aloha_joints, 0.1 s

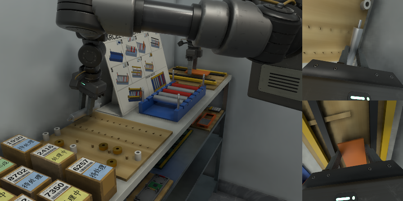R joints 100 19 -125 59 -66 24 113, 664 -284 859, 2 1 -100, 33 -95 0, 71. L joints 106 51 -119 98 -64 -6 60, 579 419 880, 27 6 -96, 93 24 27, 24. Torso joints 680. Camera -162 825 1247, 66 -64 -38, -70 -72 0
[1.851, 0.888, -2.076, 1.710, -1.121, -0.103, 1.047, 0.22, 1.741, 0.326, -2.177, 1.021, -1.147, 0.412, 1.979, 0.65, 0.680]

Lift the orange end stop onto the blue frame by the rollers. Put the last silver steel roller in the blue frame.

[1.996, 0.937, -2.076, 1.854, -1.207, 0.004, 0.927, 0.13, 1.796, 0.376, -2.167, 1.183, -1.088, 0.346, 1.915, 0.56, 0.680]
